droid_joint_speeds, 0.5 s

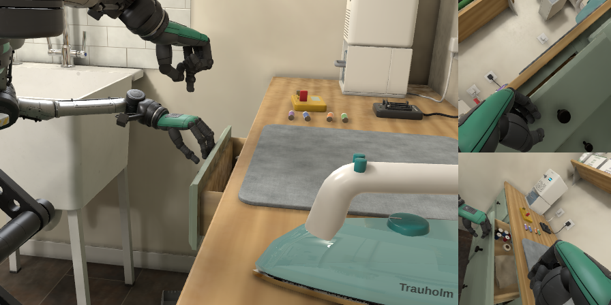R joints 97 15 -91 113 -134 56 -126, 405 186 300, 22 16 -96, 52 82 26, 0, tips 21 44 80, 17 48 124, 6 44 74, -10 40 67, -22 39 60. L joints -21 13 43 103 95 -53 -78, 374 450 76, 55 -12 -83, -80 23 -56, 15, tips 15 -32 124, 21 -62 125, 4 -62 125, -13 -62 122, -28 -65 109. Torso joints 240. Camera 607 -720 471, -13 94 -31, 99 15 3

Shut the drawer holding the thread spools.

[0.00, 0.00, 0.00, 0.00, 0.00, 0.00, 0.00, 1.00, 0.000, 0.000, 0.000, 0.000, 0.000, 0.000, 0.000, 0.000, 0.000, 0.000, 0.000, 0.000, 0.000, 0.000, 0.000, 0.31, -0.03, -0.12, -0.27, 0.15, 0.17, -0.24, 0.84, 0.000, 0.000, 0.000, 0.000, 0.000, 0.000, 0.000, 0.000, 0.000, 0.000, 0.000, 0.000, 0.000, 0.000, 0.000, 0.000]
